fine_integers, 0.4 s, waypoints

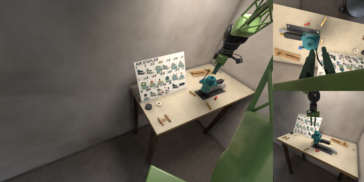R 788 11 235, 1 -1 -100, -95 31 -1, 21. Base. Head 23 45. Camera 15 227 692, 65 28 -71, 40 -92 0
78789,1107,23505,-18436,25357,-214,2141,0,0,0,4075,7836

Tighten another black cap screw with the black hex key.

81815,4583,23892,-19279,23449,-197,2600,1,4,0,4075,7835
